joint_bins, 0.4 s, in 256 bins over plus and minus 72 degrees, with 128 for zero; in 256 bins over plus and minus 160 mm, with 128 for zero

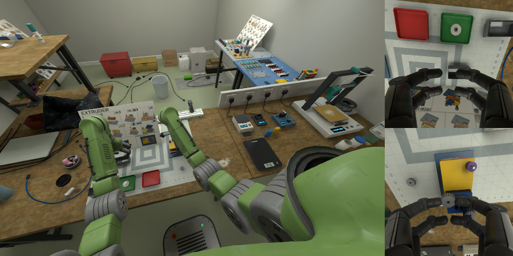R joints -19 16 29 66 102 156 135, 540 -88 105, -3 -19 -98, 99 -13 0, 20, tips 18 -19 129, 18 17 130, -18 10 127, -18 -10 127. L joints 6 2 52 60 116 152 19, 539 249 137, 0 0 -100, 2 100 0, 22, tips 18 19 131, 18 -19 130, -18 -19 130, -18 18 130. Torso joints 846. Base. Camera 109 -21 787, 60 -19 -78, -29 -96 0

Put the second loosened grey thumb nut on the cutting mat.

129 119 132 137 152 101 64 9 128 130 128 128 126 128 128 126 128 128 129 128 128 128 128 128 128 128 128 45 128 128 128 128 128 128 128 128 128 128 128 128 128 128 128 128
